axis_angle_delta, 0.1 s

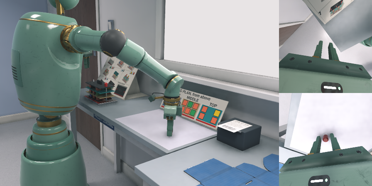R 330 -594 16, 0 1 -100, 73 68 1, 31. L 402 401 156, 1 0 -100, -77 -64 -1, 20. Base. Camera -352 -1349 441, 55 79 -25, 82 -57 0

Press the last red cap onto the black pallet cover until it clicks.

right position: 0.0 0.0 -0.1; gripper: 0.7
left position: 0.0 0.0 0.0
base: 0.0 0.0 0.0
